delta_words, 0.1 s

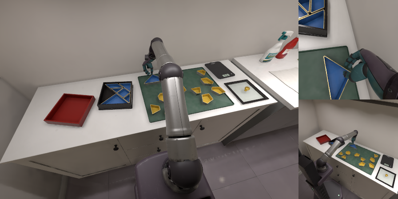R 6 584 744, 27 95 -17, -81 32 50, 14, tips 15 32 124, 24 62 125, 6 62 125, -10 40 66, -21 39 59. Base. Camera 652, 0 77 63, 100 0 0

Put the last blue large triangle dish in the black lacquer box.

R left 2 down 11 near 2 tipaway 0t500499500i500501500m500500500r500500500l500500499 B500500500
